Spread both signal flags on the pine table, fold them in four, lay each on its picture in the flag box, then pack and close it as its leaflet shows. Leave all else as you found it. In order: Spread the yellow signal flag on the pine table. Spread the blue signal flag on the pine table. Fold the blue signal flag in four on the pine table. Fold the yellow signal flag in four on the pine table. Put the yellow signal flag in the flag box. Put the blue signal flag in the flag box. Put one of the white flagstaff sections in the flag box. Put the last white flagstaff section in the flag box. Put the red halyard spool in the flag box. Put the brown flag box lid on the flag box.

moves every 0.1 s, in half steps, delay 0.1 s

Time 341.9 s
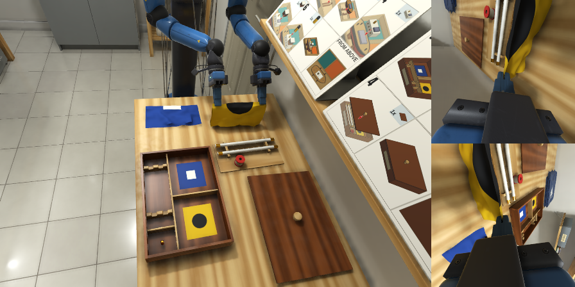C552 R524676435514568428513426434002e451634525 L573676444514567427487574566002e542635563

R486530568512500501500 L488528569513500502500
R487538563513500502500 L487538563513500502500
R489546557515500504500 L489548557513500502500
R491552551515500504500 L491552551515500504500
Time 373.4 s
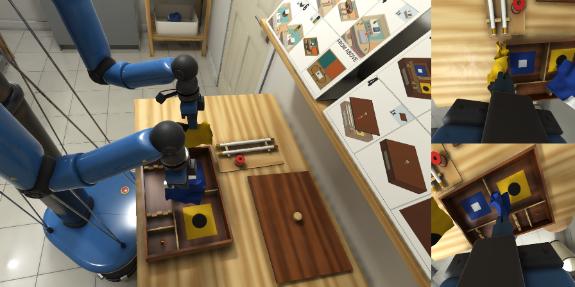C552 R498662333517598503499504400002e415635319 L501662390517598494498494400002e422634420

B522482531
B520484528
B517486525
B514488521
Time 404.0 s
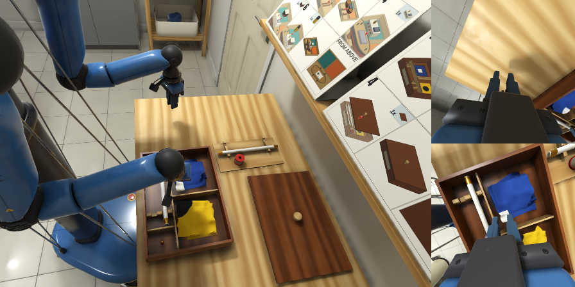C552 R493684351507593535600492502019e412632300 L477683436500600500561500421018e402634410

R601496532501540508500
R601496536501542508500
R597496541501544508500
R590498543504546508500
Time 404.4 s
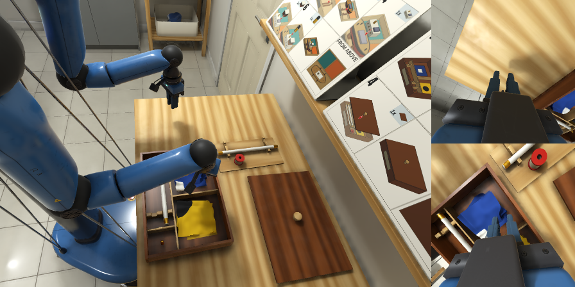C552 R515683359511594533596499471019e432635309 L477683436500600500561500421018e402634410

R585500544505548506500
R574500548505548506500
R567498551505548506500
R556498552507548508500
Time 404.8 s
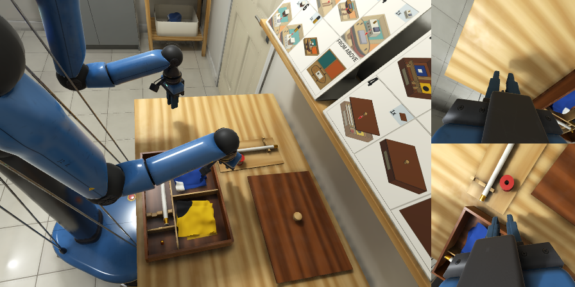C552 R533683369517594531579506438019e449634316 L477683436500600500561500421018e402634410

R547498553508548506503
R535502557508548506500
R526506558509548504507
R516508558509546504500
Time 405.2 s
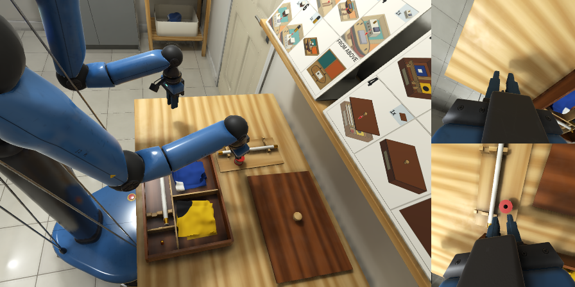C552 R543684382523593529551514415019e460630324 L477683436500600500561500421018e402634410

R510510553508542503509
R506508542506532502500
R502506527504522501500
R502502511
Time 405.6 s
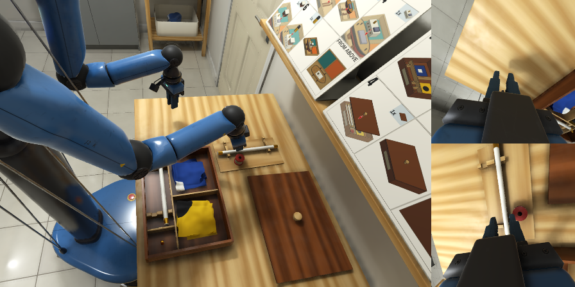C552 R545686392529592526524519405028e463628330 L477683436500600500561500421018e402634410

R500500503
hold
hold
R506504502
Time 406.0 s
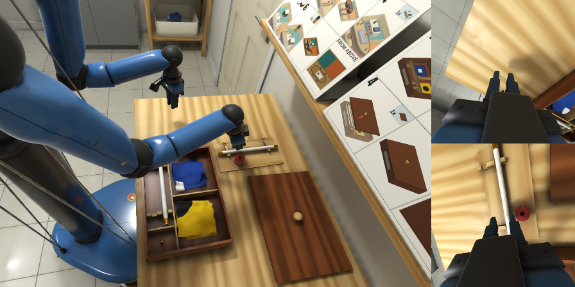C552 R545686393529592526522520404028e464627331 L477683436500600500561500421018e402634410

R515510504
R527518508
R537524511
R542526511
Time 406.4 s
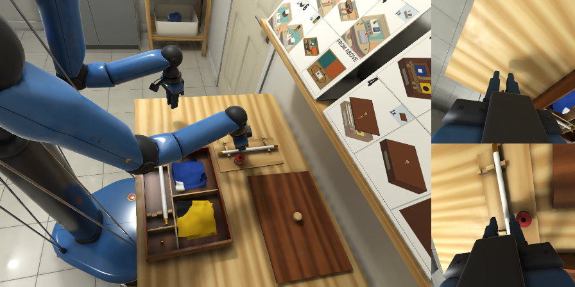C552 R549688394529592526522520405028e467626333 L477683436500600500561500421018e402634410

R542528511
R536528509
R527526508
R515526504
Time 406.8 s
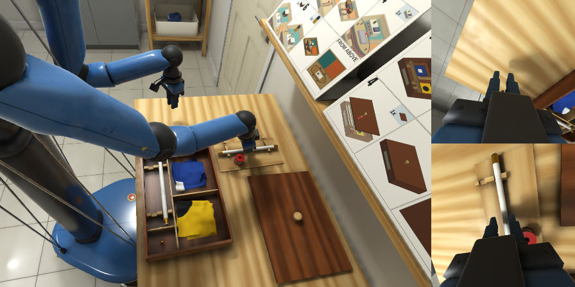C552 R558695397529592526522520405028e477619338 L477683436500600500561500421018e402634410

R506524502
R500518500
R498512499
hold
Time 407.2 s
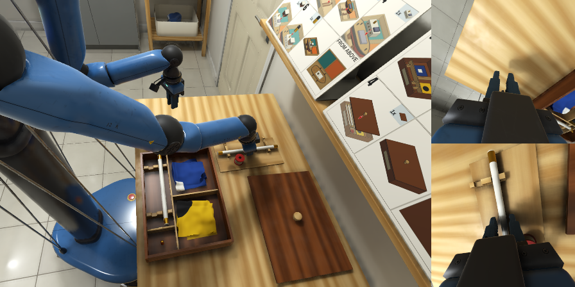C552 R560700397529592526522520405028e481615341 L477683436500600500561500421018e402634410

R500504500
hold
R500504500502500501472
hold
hold
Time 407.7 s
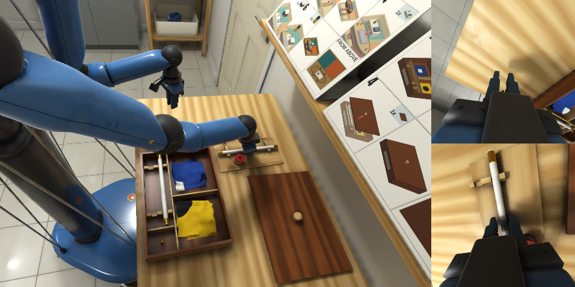C552 R560700397529592526522520405028e481615341 L477683436500600500561500421018e402634410

hold
hold
hold
hold
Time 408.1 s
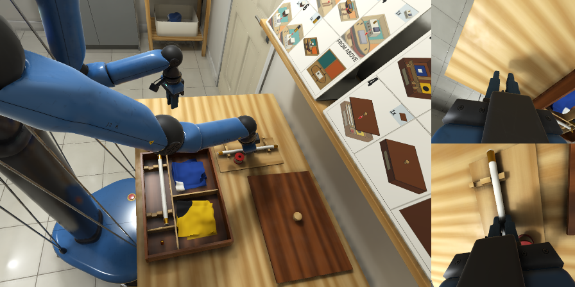C552 R560701397529592527522520405013e481615341 L477683436500600500561500421018e402634410

hold
R500490500
R499476502
R496456499
R486446492498496499500
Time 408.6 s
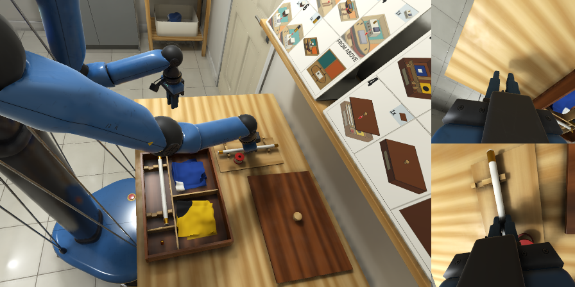C552 R560698397529592526522520405013e480616340 L477683436500600500561500421018e402634410

R466450482498488499500
R445460470500478500500
R426472459500470500500
R415482453498466499500
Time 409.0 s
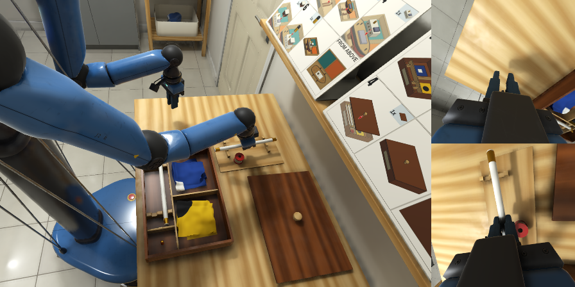C552 R554689395528592528528520406013e470624333 L477683436500600500561500421018e402634410

R410490449498462499500
R409494448498458499500
R406500449498454499500
R406504449498452499500
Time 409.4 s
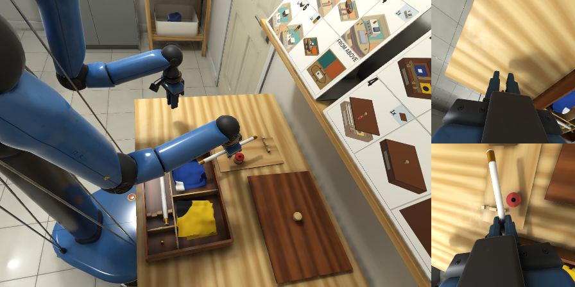C552 R533685383520592534556518419013e453632321 L477683436500600500561500421018e402634410

R406504449498452499500
R406504449498452499500
R407504447498452499500
R406504446498450499500
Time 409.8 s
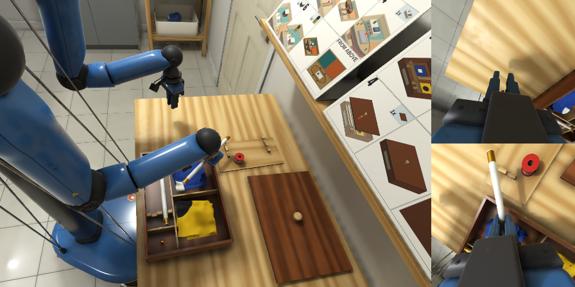C552 R515685373510592538579516440013e438635311 L477683436500600500561500421018e402634410

R404504447498450499500
R404504447498452499500
R406504446498452499500
R408504445498452499500
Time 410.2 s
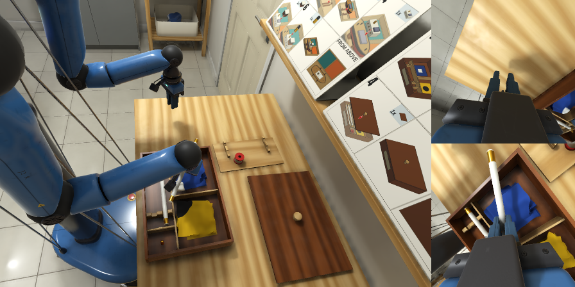C552 R492686360496592538596514477013e422635304 L477683436500600500561500421018e402634410

R412504448498454499500
R418504453498458499500
R439504464498468499500
R460502477498478499500
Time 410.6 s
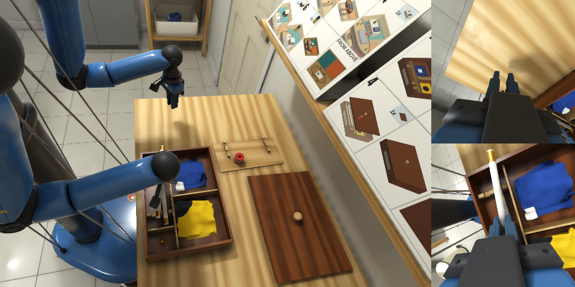C552 R475687350486593534599513507013e408631298 L477683436500600500561500421018e402634410

R481500488
hold
hold
hold
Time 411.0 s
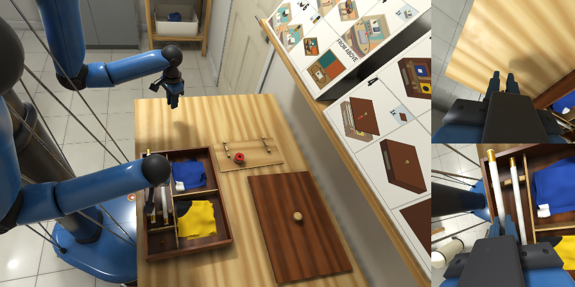C552 R467687345482593531597512521013e404630297 L477683436500600500561500421018e402634410

R500506500
R500514500
R500522500
R500530500
